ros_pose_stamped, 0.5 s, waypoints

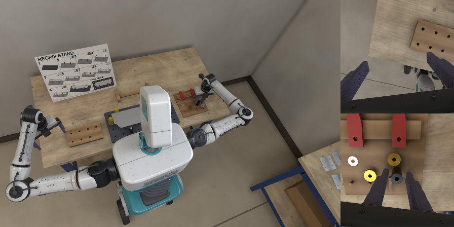R 366 -505 26, 0 0 -100, -19 -98 0, 38. L 354 422 169, 1 0 -100, 35 -94 0, 128. Base. Camera -234 197 1328, 39 -32 -87, -40 -90 15
right_pose: {position: {x: 0.3664, y: -0.5048, z: 0.0257}, orientation: {x: -0.996, y: 0.094, z: -0.002, w: 0.001}}
right_gripper: {position: 0.0378}
left_pose: {position: {x: 0.3537, y: 0.4220, z: 0.1689}, orientation: {x: 0.984, y: 0.179, z: 0.003, w: 0.002}}
left_gripper: {position: 0.1278}
base: {forward: 0.0000, left: 0.0000, turn_left: 0.000}

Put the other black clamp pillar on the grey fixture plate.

right_gripper: {position: 0.0000}
